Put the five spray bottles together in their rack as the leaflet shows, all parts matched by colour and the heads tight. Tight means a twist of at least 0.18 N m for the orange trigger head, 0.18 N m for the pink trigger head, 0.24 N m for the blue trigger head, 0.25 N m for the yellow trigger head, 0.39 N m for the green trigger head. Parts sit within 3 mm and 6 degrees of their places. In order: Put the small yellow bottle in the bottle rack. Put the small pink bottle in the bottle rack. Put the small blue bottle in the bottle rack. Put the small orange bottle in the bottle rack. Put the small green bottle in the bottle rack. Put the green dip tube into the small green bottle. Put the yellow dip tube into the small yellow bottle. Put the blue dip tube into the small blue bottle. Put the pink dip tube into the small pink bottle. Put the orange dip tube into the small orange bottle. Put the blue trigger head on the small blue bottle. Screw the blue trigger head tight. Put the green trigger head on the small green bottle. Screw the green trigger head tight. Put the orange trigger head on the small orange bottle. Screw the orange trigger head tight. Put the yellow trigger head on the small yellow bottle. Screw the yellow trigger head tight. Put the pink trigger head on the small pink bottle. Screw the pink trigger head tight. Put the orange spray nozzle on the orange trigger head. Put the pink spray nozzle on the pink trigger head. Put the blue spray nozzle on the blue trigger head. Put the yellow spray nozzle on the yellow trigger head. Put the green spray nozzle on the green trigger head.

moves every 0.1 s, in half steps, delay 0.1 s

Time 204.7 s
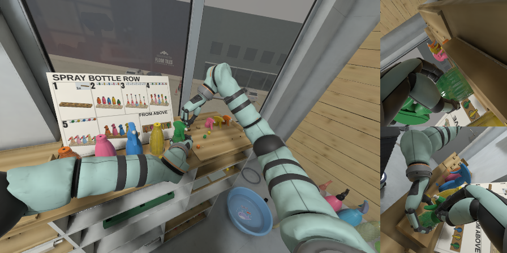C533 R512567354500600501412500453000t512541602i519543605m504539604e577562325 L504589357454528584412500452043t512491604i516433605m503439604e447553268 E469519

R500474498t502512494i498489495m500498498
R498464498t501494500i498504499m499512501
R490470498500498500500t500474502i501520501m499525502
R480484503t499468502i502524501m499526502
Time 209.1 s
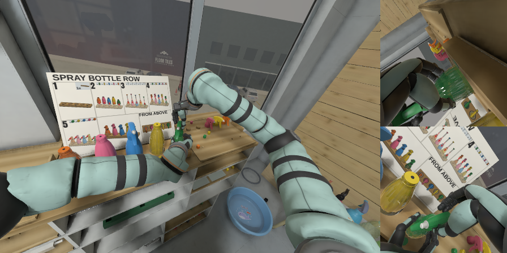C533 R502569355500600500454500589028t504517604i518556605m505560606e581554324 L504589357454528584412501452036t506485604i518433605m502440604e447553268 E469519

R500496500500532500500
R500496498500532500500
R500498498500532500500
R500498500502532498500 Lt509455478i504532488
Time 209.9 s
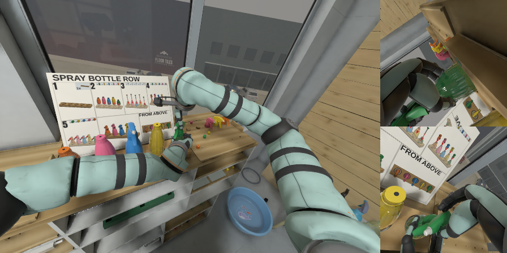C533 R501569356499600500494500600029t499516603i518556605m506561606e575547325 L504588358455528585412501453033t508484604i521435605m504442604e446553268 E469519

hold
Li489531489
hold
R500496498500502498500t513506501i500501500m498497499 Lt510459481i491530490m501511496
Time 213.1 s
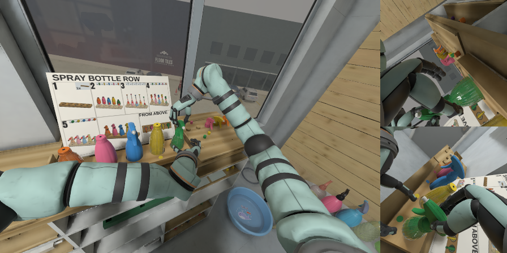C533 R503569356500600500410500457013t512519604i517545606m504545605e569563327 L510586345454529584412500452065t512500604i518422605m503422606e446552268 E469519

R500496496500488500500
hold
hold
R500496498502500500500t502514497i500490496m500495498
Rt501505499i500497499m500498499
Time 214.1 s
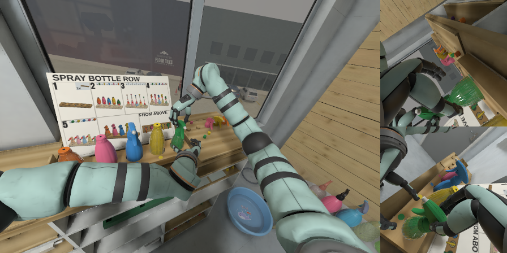C533 R503569356500600500412500452018t513517605i517548606m504547605e568562327 L510586345454529584412500452065t512500604i518422605m503422606e446552268 E469519

Rt500493500i500514500m500514500
Rt500497500
Rt500501500
Rt500504500i501503499
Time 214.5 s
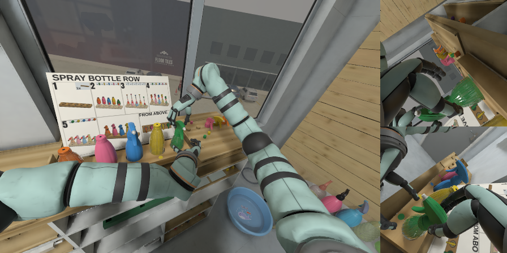C533 R503569356500600500412500452036t512512605i517561606m504561605e568562327 L510586345454529584412500452065t512500604i518422605m503422606e446552268 E469519

Rt500504500
R500494498m499500500 L500494498
R500488496 L500480498e502484500
R500482496 L500460496e500472498
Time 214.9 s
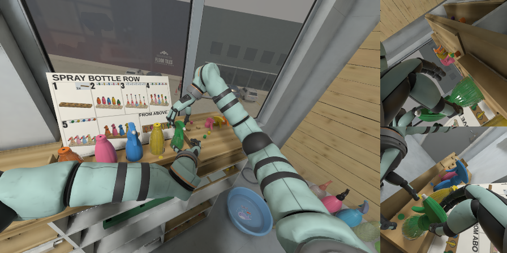C533 R503569356500600500412500452034t513516605i518562605m504562605e568562327 L511586345454529584412500452065t512500604i518422605m503422606e446552268 E469519

R500472496 L498434496e496460496
R500462496 L498410496e498448494
R498468496 L500402496e498442490
R498476496 L498406498e499442488
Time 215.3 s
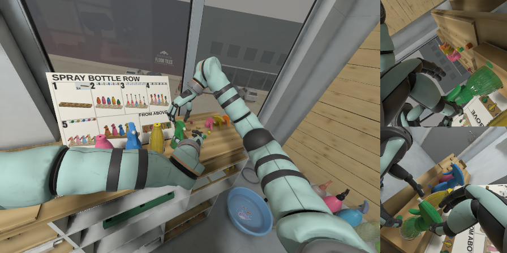C533 R503563356500600500412500452033t513516605i518562605m503562605e567557327 L511570345454529584412499452065t512500604i518422605m503422606e445539266 E469519

L498426498
R500494498 L500450498
L500474498
hold
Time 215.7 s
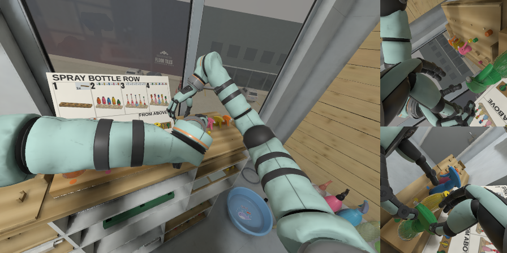C533 R503561356500600500412500452033t513516605i518562605m503562605e566556327 L511556345454529584412499452065t512500604i518422605m503422606e446532264 E469519

hold
hold
R500490494e498488498 L500490494e496516504
R502472492e506460492 L502472494502500500500e496530504
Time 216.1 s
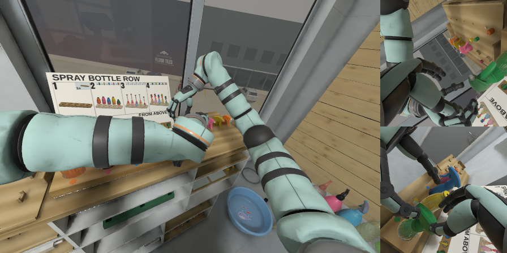C533 R503561356500600500412500452033t513516605i518562605m503562605e567556327 L510556345454529584412499452065t512500604i518422605m503422606e445533265 E469519

R502454492e507434486 L502454492e500530500
R502446494e501428484 L500448492502500500500e504526496
R500450496e491438486 L498452496e510524494
R498460498e487450487 L496462500e512522491
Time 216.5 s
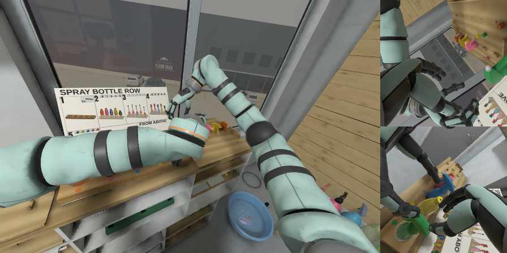C531 R500561360500600500412500452033t513516605i518562605m503562605e565553330 L508555349453528584413500451065t512500604i518422605m503422606e442546269 E469519

R496476502e488460488 L496476502e516522487
Re490476490 L496492502500500500500e516532489
R498500500500500500500 Le510528496
L498502498
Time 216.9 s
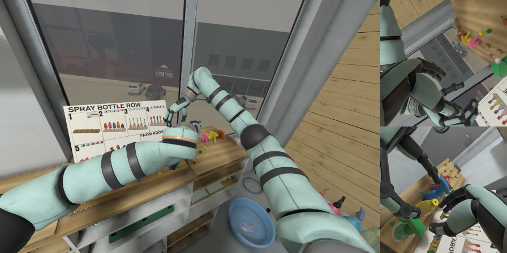C529 R496567366500600500413500451033t513516605i518562605m503562605e560553333 L503561355453529583413500451065t512500604i518422605m503422606e442562271 E469519

hold
R500494496
hold
B501495508
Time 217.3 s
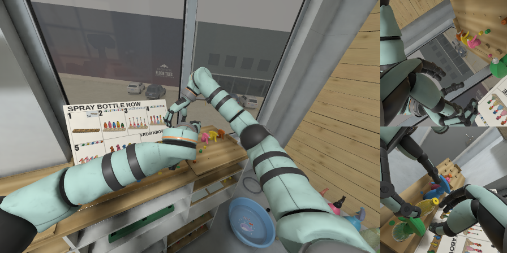C529 R496567365500600500413500452033t513516605i518562605m503562605e561553332 L504561355453528584413500451065t512500604i518422605m503422606e443562271 E469519

B503486523
L502498502 B505476540
B507468552
B509465557
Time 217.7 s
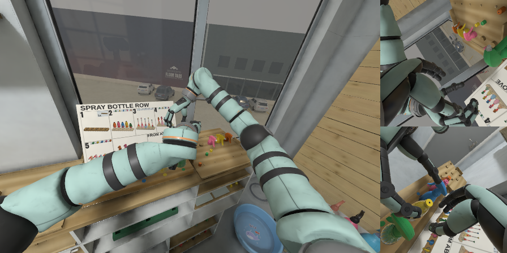C529 R496566366500600500413500452033t513516605i518562605m503562605e561553333 L504561355453528584413500451065t512500604i518422605m503422606e443562272 E469519

B509466555
B507472547
B504481532
B502492514
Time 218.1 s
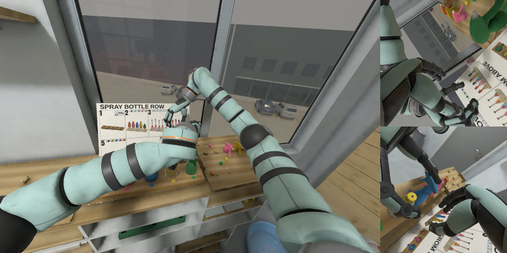C530 R496567365500600500413499452033t513516605i518562605m503562605e560553330 L503561355453528583413499451065t512500604i518422605m503422606e442562270 E469519

hold
hold
hold
hold
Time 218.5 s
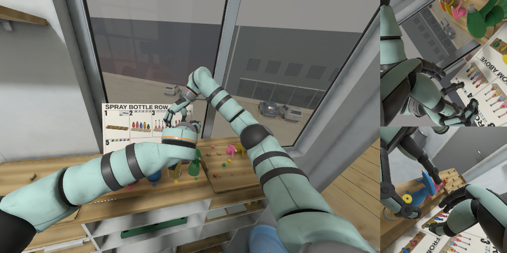C529 R496566366500600500413500452033t513516605i518562605m503562605e561553333 L504561355453528584413500451065t512500604i518422605m503422606e443562271 E469519

hold
hold
hold
R498496494
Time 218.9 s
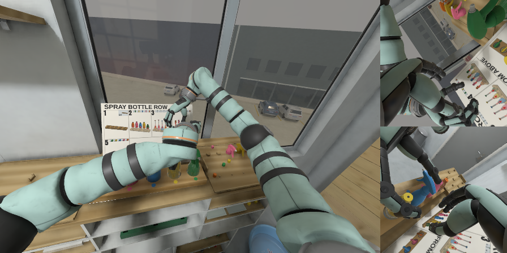C529 R496566365500600500413500452033t513516605i518562605m503562605e561553332 L504561355453528584413500451065t512500604i518422605m503422606e443562271 E469519

R504500500498506496500
R516508509494520490500
R531520519489538482500
R547532526485556473500
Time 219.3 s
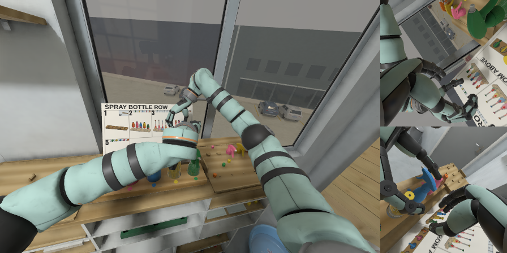C529 R499568368505600496408503461033t513516605i518562605m503562605e562553332 L504561355453528584413500451065t512500604i518422605m503422606e443562271 E469519

R565540536481576465500e522504497
R580546543479596461500e528506495
R596552549480612457500e534502493
R616556554484624455500e538500491
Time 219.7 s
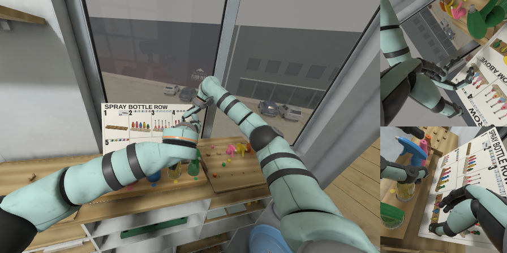C529 R515579377523593471407529522033t513516605i518562605m503562605e568553331 L504561355453528584413500451065t512500604i518422605m503422606e443562271 E469519

R632554555490634456500e542498489
R648552553498640458500e545498484
R660546548508640458500
R670538540519636459500
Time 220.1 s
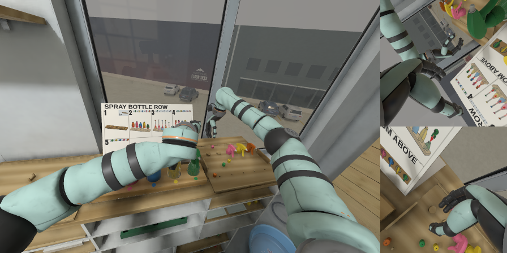C529 R549593392504586448496552585033t513516605i518562605m503562605e581552328 L504561355453528584413500451065t512500604i518422605m503422606e442562271 E469519

R673528532527628461500
R671516522533618465500
R662506510537602467500
R644496503537586469500
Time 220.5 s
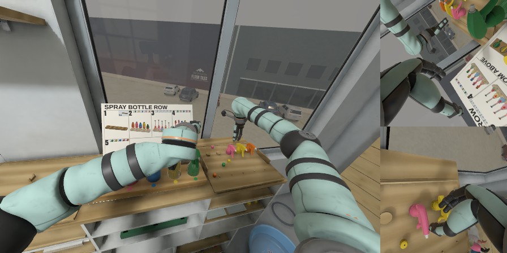C529 R586598400489596475577524559033t513516605i518562605m503562605e591551323 L503561355453528584413500451065t512500604i518422605m503422606e442562271 E469519

R620488496533568473500
R592486493527550477500
R562488492519534483500
R530492493510516492500
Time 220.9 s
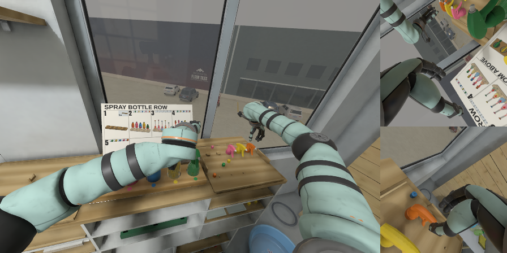C529 R607597401499600498597502525033t513516605i518562605m503562605e595550321 L503561355453528584413500451065t512500604i518422605m503422606e442562271 E469519

R510494496
hold
hold
hold
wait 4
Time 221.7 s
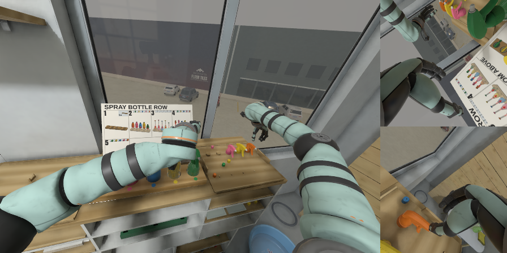C529 R609596401500600499597500523033t513516605i518562605m503562605e596550320 L503561355453528584413500451065t512500604i518422605m503422606e442562271 E469519

R492500500502500500500 L484500489
R486504506 L463504477500502500500
R484504511502498500500 L437506466502506500500
R484504511 L416506457502508500500
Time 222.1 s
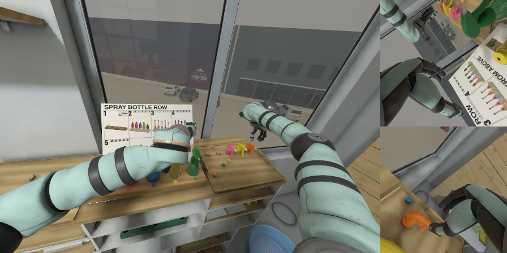C529 R607598403500600500597500524033t513516605i518562605m503562605e593552322 L496562351455528585412500453065t512500604i518422605m503422606e432565268 E469519

L404504451502506500500
L400500448502506502500
L402498445500508502500
R500496496 L400498448500508500500e401498431
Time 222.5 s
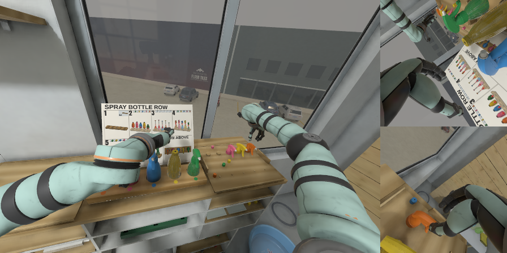C529 R606598404500600501597500524033t513516605i518562605m503562605e593552322 L476563339460526588409500459065t512500604i518422605m503422606e411569257 E469519

L398496450502506500500e405494423
L400498450502506500500
L406508451500508500500
L416520455502508502500
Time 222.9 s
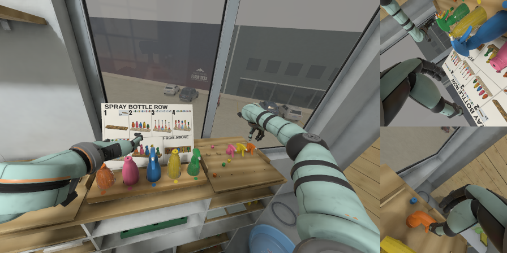C529 R606598404500600501597500524033t513516605i518562605m503562605e593552323 L455564328466525590407501464065t512500604i518422605m503422606e392568237 E469519

L435548466502506502500
L455574478500506500500
L467592483502508500500
L475600485502508500500
